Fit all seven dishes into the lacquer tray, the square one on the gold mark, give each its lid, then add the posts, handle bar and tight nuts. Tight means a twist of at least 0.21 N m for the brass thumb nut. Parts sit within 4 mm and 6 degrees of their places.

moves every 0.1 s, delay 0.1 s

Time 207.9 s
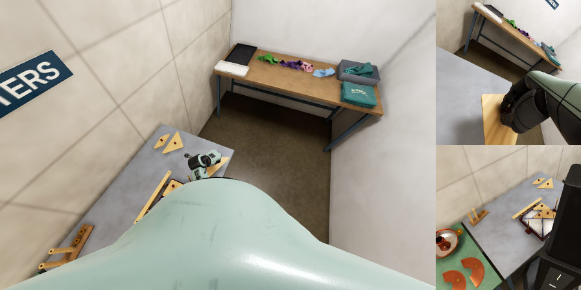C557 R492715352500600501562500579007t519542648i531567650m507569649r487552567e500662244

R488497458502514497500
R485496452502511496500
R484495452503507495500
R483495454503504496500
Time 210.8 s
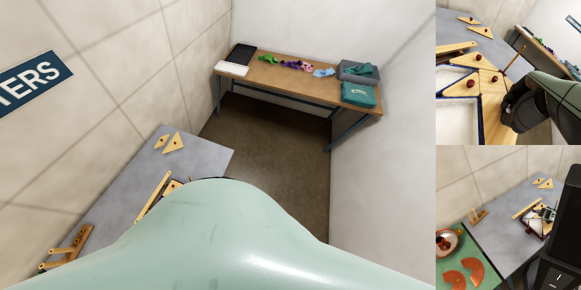C557 R459725280501600500527500596006t519542648i531567649m507569649r487552567e537655242

hold
R500501500
hold
hold
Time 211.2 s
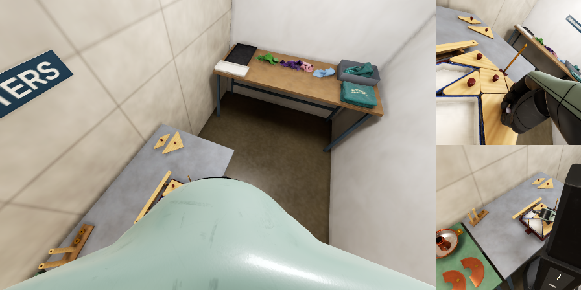C557 R459726279501600500527500596006t519543648i531567649m507569649r487552567e537655242

R500500500500501499500
R500502500
R500504500
R500504500
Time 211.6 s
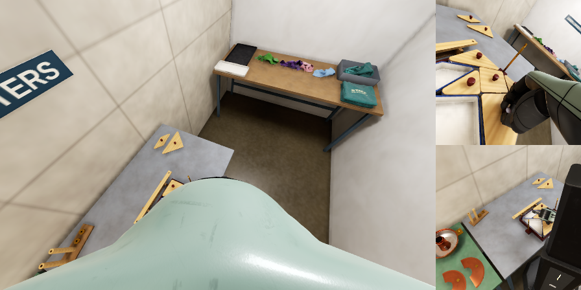C557 R459727279501600500528499596006t519543648i531567649m507569649r487552567e536655243

R499503500
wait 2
R499501500t501513496i498493498m500494498
Rt500504499i499497499m500498499
Rt500499500i500501500m500501500
hold
Rt500499500i500501500m500501500
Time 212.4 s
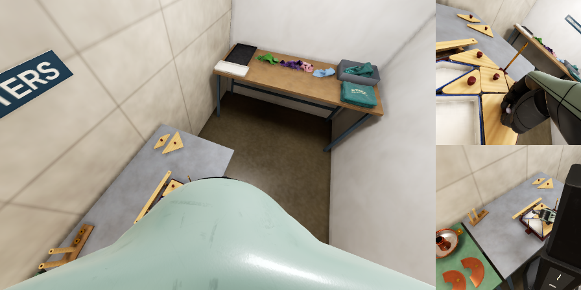C557 R459728280501600500528499596009t518541648i531568650m507570649r487552567e536655243

Ri500501500m500501500
R500500500t500497500i500503500m500503500
Rt501493500i500510500m500507500r500498504
Rt501491500i500512500m501510500r500497507
Rt501494500i500508500m501507500r500497509
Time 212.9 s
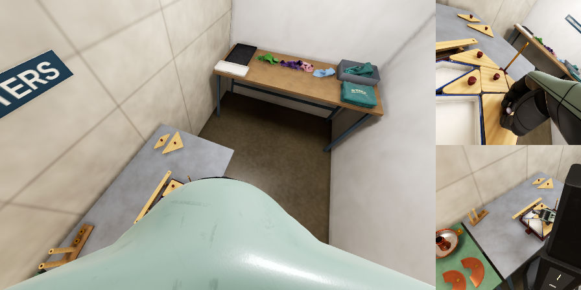C557 R459728279501600500528499596017t518538648i531572650m507574649r487552568e536655242

Rr500499507
Rr500499505
Rt500500501r500500503
Rr500500502
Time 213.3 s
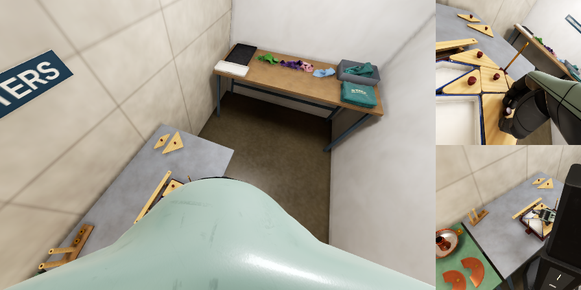C557 R459728279501600500528499596030t519532648i531580650m508581649r487548578e536655242

hold
Rm500500501
hold
R500499500t500499499i500501500
R500495500t500499500
R500490500
R500482500
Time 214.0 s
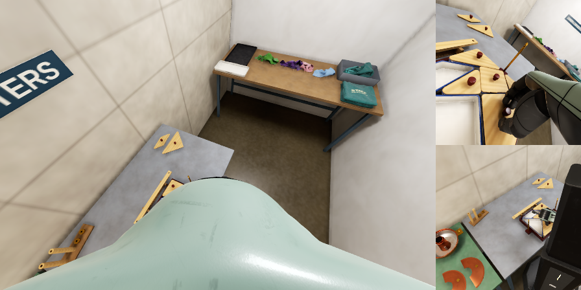C557 R459727279501600500528499596031t519531648i531581650m508581650r487549579e536655242

R498476500m500501500
R489473507
R478473516
R468480524
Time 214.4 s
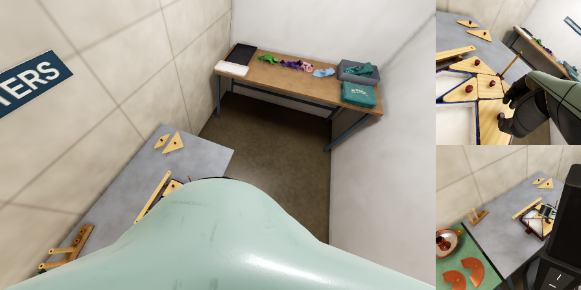C557 R458719280501600500528500596032t519531649i531581650m508582650r487549579e535655242

R463489529
R462493532
R463494533
R466493535501500501500
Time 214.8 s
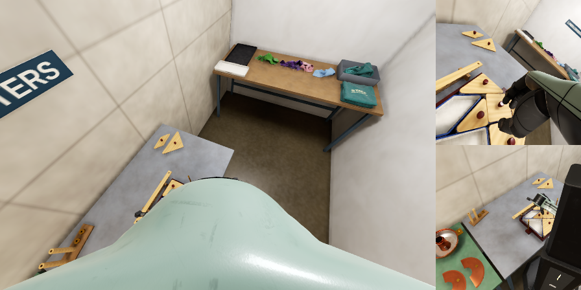C557 R442711293501600499528500596032t519531649i531581650m508582650r487549579e518660241

R469493537501501501500
R473492541
R476491544
R481492545501501501500
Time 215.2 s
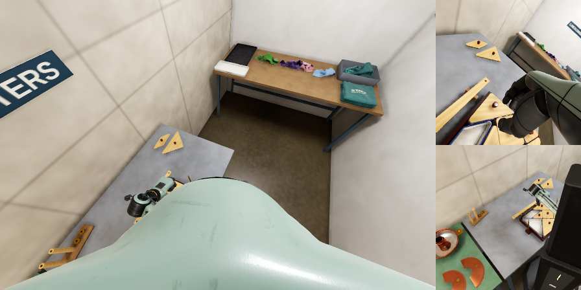C557 R428708309501600499529500596032t519531649i531581650m508582650r487549579e499662246

R486494544
R490495545501501500500
R491495545501501500500
R490495546
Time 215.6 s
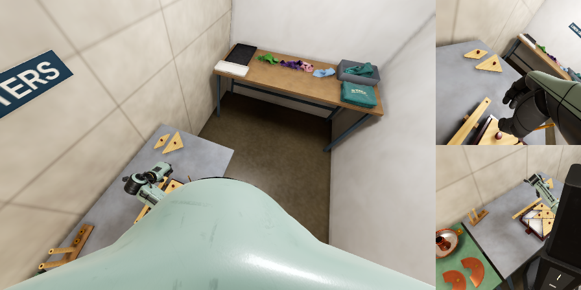C557 R421705329501600499530500595032t519531649i531581650m508582650r487549579e486660254

R490496548501501500500
R492497549501502500500
R495497550
R498497548501501501500
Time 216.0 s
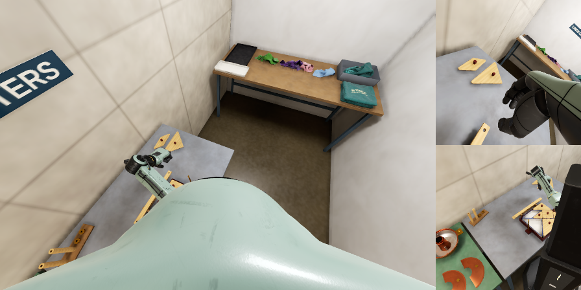C557 R418703347501600499532500595032t519531649i531581650m508582650r487549579e475656266

R500497547501502501500
R500497547
R499498548501502500500
R499499549
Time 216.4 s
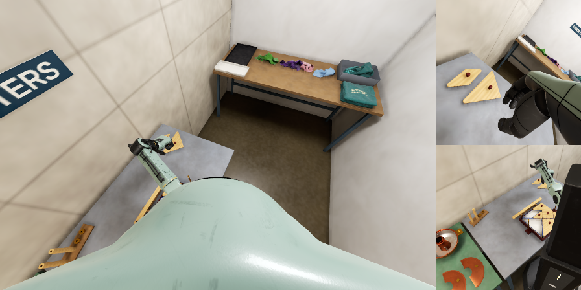C557 R417701371501600499534501594032t519531649i531581650m508582650r487549579e467650280

R499498548501502500500
R499498545
R499499543501501501500
R499499536501501501500
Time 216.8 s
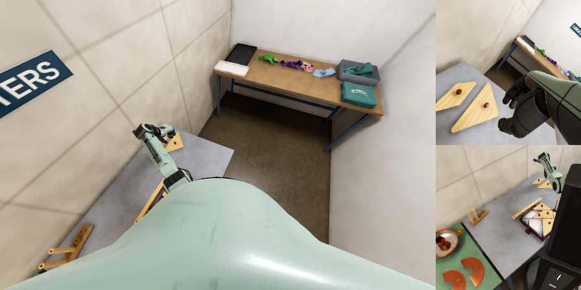C557 R417700392501600499537500593032t519531649i531581650m508582650r487549579e460639296

R499498528
R499499518501501500500
R500500511
R500500505
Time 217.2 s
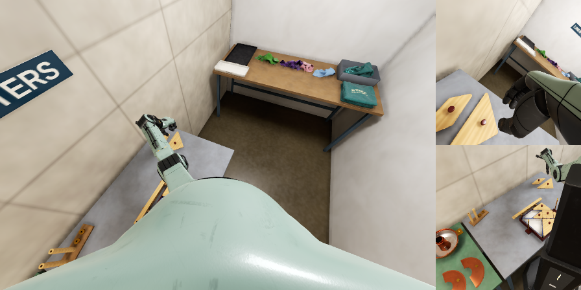C557 R417699405501600499538500592032t519531649i531581650m508582650r487549579e456628307

hold
hold
R500502500
R500507500e501508499
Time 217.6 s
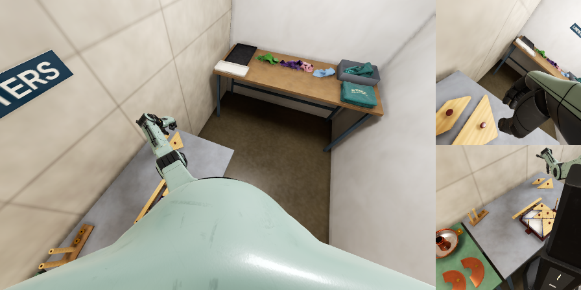C557 R417699407501600500538500592032t519531649i531581650m508582650r487549579e455627308

R500514500e501517499
R500521500e500522499
R499525500e500521500
R500528500e500520501
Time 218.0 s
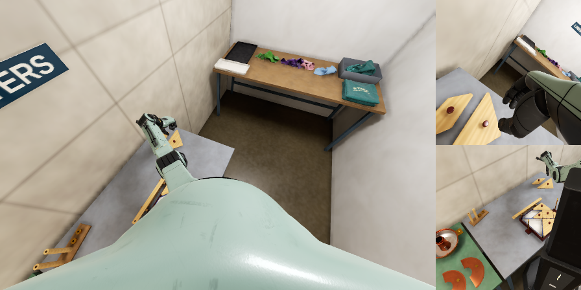C557 R417700407501600500538500592032t519531649i531581650m508582650r487549579e456625308

R500524500e500521500
R500521500e501522500
R500521500e500522499
R500521500e501522499
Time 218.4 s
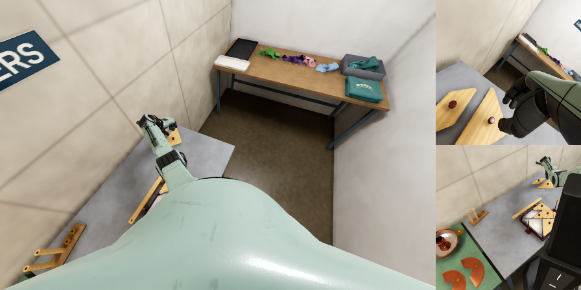C557 R417701407501600500538500592032t519531649i531581650m508582650r487549579e455626309

R500521500e501522499
R500521500e500522500
R500519500e501523499
R500513500e501522498
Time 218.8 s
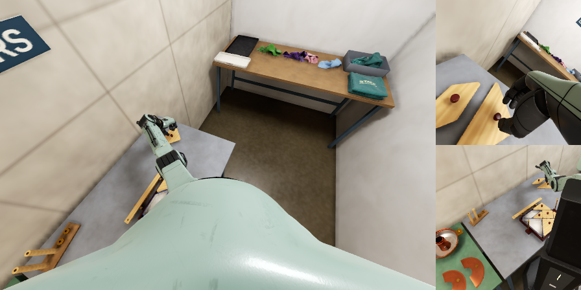C557 R417701407501600500538500592032t519531649i531581650m508582650r487549579e455626309

hold
hold
hold
hold
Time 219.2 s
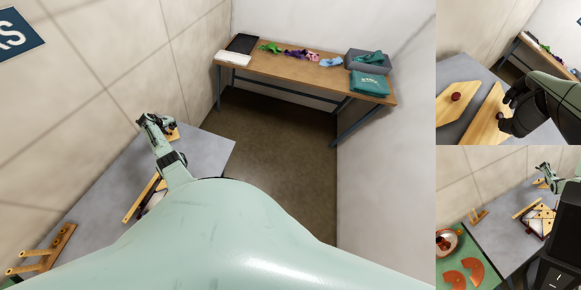C557 R417699407501600500538500592032t519531649i531581650m508582650r487549579e456627308

hold
R500505500
R499509499
R499513499
R500515499
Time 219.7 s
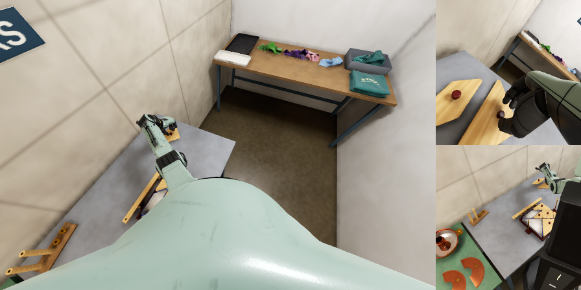C557 R417701407501600500538500592032t519531649i531581650m508582650r487549579e455626309

R500513499
R500509500
hold
hold
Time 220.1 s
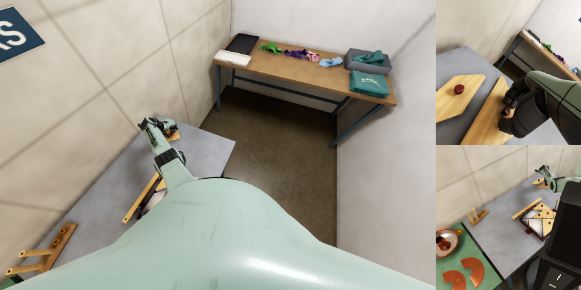C557 R416707406501600500538500592032t519531649i531581650m508582650r487549579e454624310

hold
Rt500505500i500498501m500496500
Rt500506500i500496501m500494500
Rt500506500i500495500m500494500
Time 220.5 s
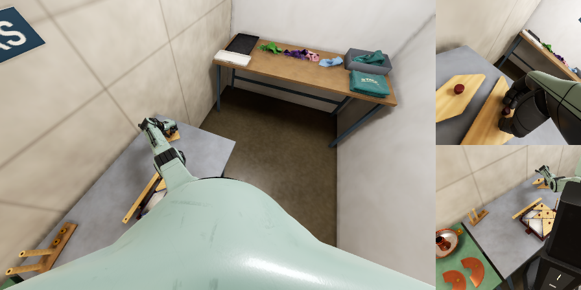C557 R416707407501600500538500592031t519532649i531581650m508581650r487549579e454624310

Rt500505500i500493500m500494500
Rt500505500i500493500m500494500
Rt500505500i500494500m500494500
Rt500505499i500493499m500494499
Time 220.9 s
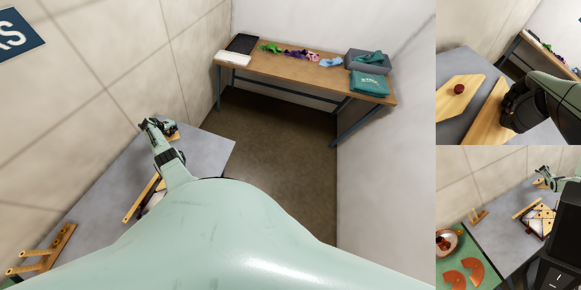C557 R416707407501600500538500592014t519540649i531572651m508572650r487549579e454624310

Rt500501499i500493499m500494499
Rt500505499i499497499m500497499
Rt501514496i498495498m500495497r500500497
Rt503522493i498493497m499493496r500500496
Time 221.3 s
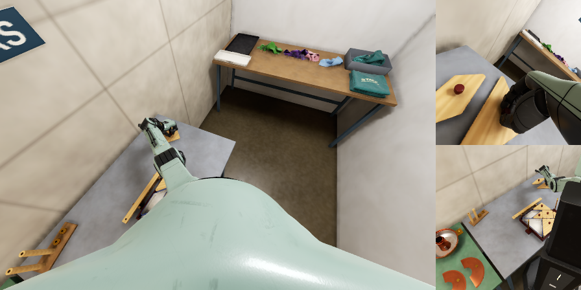C557 R416707406501600500538500592009t519540649i531568650m508568650r487549579e454624310

Rt503522492i498491496m499491495
Ri498490497r500500497
Rt502520493i498489496r500500497
Rr500500497
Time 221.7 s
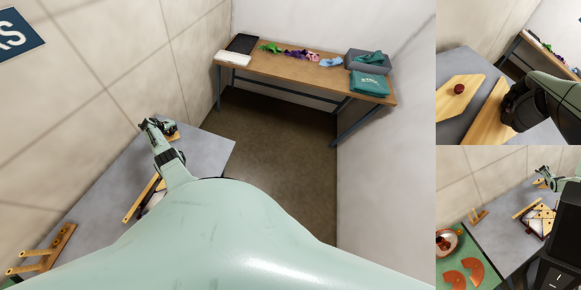C557 R416707406501600500538500592007t519543648i531570650m508568649r487549575e454624310

R500497500r500501497
R500493500m500492497r500501497
R500486500
R500478500r500501497
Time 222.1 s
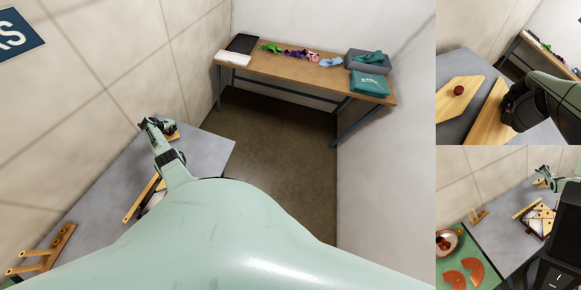C557 R416706406501600500538500592006t519543648i532569650m508568649r487550571e454625309

R500469498
R500462495500499500500
R501466488500497500500i497489496r500501499
R501477478500494500500
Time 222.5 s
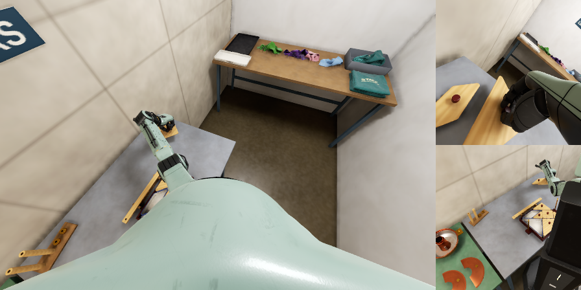C557 R416691405500600501537499593006t519543648i532569650m508568649r487551568e457629306

R502487471499492500500
R501492464499490500500
R500496458499489500500
R500500455499488499500
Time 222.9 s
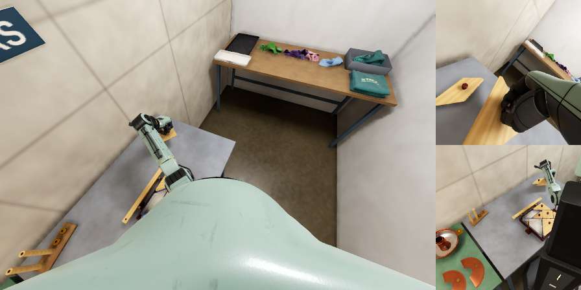C557 R417685391500600501525499597006t519543648i532569650m508568649r487551568e462640295

R500501455499487500500
R499501454499486500500
R499501452499487500500
R498501451499487500500
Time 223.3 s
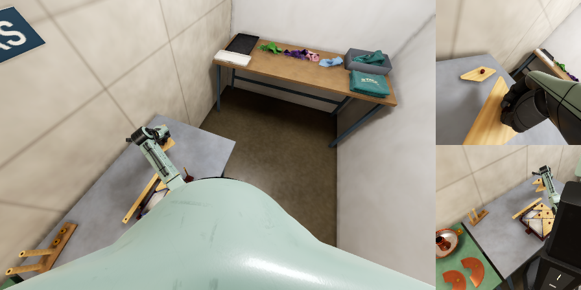C557 R417685372500600501505499600006t519543648i532569650m508568649r487551568e470651280

R498501451499486499500
R500500452499486499500
R503500452499487500500
R504501451499487500500
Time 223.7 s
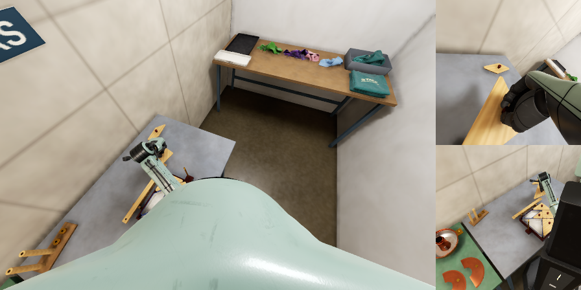C557 R417685351501600501485499599006t519543648i532569650m508568649r487551568e479657266

R503502451499486500500
R503502451499486500500
R504501452499486500500
R503500452499486500500
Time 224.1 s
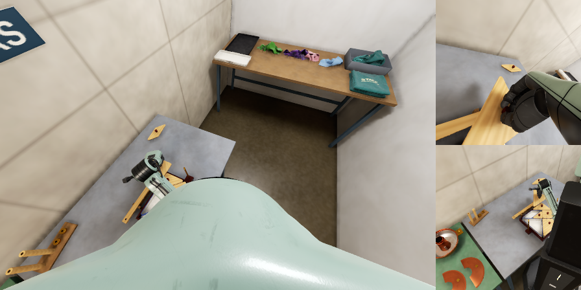C557 R418685330501600501466499594006t519543648i532569650m508568649r487551568e490661253

R503501451499486500500
R503502451499486500500
R503502453499485500500
R504502454498485500500
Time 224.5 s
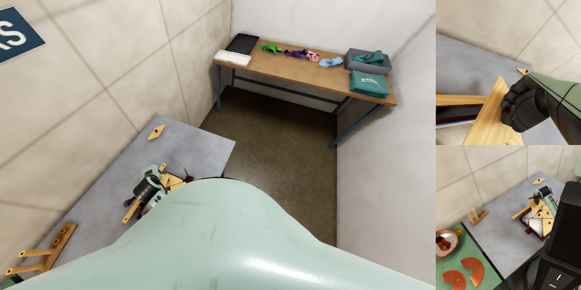C557 R420685310501600502447499585006t519543648i532569650m508568649r487551568e503662243

R506502453498485500500
R508502454499485500500
R509501457499484500500
R513500463499483500500
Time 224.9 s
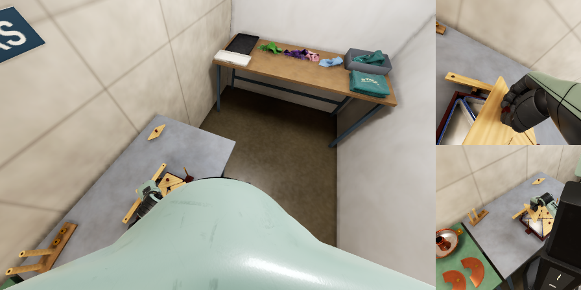C557 R422686292501600501431499572006t519543648i532569650m508568649r487551568e516660237

R517499468499482500500t503519493i497488495
R518501471498483500500
R518503475499485500500
R514509481499488500500
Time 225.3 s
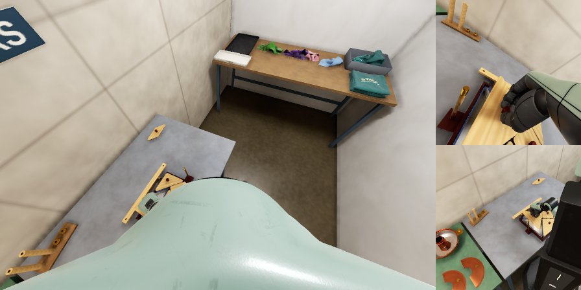C557 R429686277501600501413500550006t519544648i531569650m508568649r487551568e530656233

R508516487499492500500
R503518493
R501513498499499500500
R501507500
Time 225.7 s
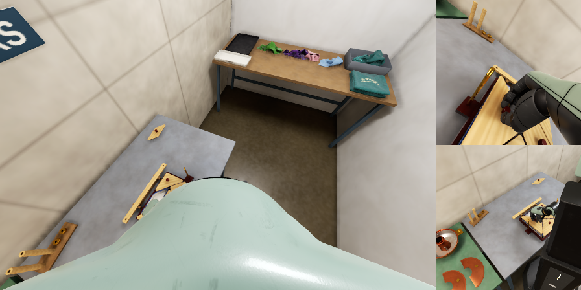C557 R432692272501600501409500541006t519544648i531569650m508568649r487551568e538653230

hold
R500500499
hold
hold
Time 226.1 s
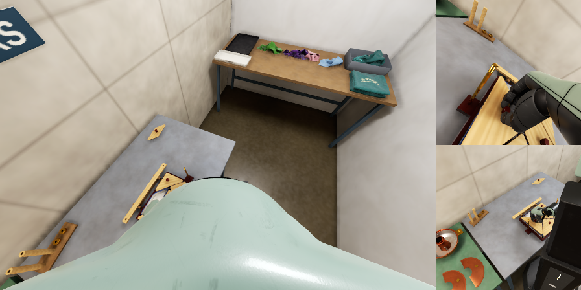C557 R432693272501600500409501541006t519544648i531569650m508568649r487551568e538653229

R502501500500501501500
R505504499501502503500
R506506499501502503500
R504505499500501502500
